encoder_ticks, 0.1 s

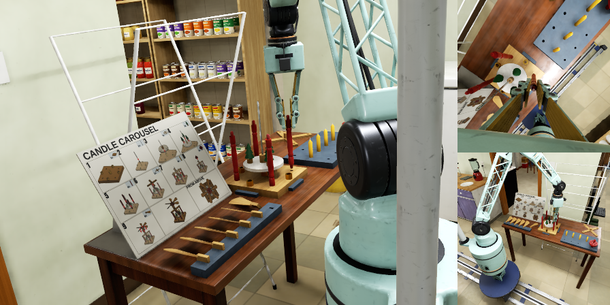R joints 61 27 112 0 42 11, 361 -589 195, 0 1 -100, -95 -30 0, 16. Torso joints 25. Base. Camera -14 801 579, 37 -87 -31, -93 -36 -11
2739,2350,3317,2050,2531,2179,16,25,0,0,2048

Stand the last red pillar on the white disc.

2738,2354,3317,2050,2527,2179,0,25,0,0,2048
